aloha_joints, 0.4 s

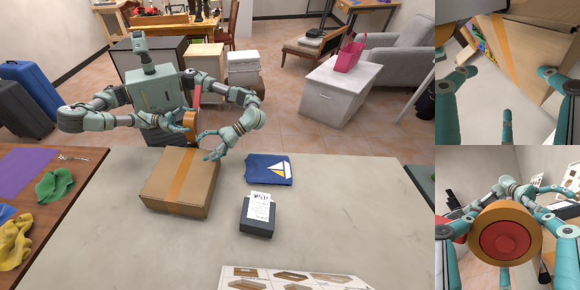R joints 111 21 -119 140 0 -73 -78, 425 110 1009, 53 85 0, 56 -35 -75, 100, tips 0 -60 146, 48 28 147, -54 23 146. L joints 83 40 -65 70 -73 90 91, 589 128 970, -1 -89 -45, 1 45 -89, 110, tips 0 62 146, 55 -32 147, -55 -32 147. Torso joints 205. Base. Camera 1132 22 1561, -68 20 -71, 34 94 -7
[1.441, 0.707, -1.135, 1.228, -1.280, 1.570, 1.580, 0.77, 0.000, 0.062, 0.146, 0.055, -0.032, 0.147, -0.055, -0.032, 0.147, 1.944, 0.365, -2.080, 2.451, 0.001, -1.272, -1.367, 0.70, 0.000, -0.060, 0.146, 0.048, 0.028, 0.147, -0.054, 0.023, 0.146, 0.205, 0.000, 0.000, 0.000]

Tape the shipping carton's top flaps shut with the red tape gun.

[1.437, 0.707, -1.141, 1.225, -1.286, 1.571, 1.573, 0.86, 0.000, 0.080, 0.143, 0.055, -0.032, 0.147, -0.055, -0.032, 0.146, 1.913, 0.349, -2.098, 2.447, -0.018, -1.302, -1.388, 0.60, 0.000, -0.026, 0.142, 0.025, 0.004, 0.141, -0.020, -0.001, 0.138, 0.205, 0.000, 0.000, 0.000]
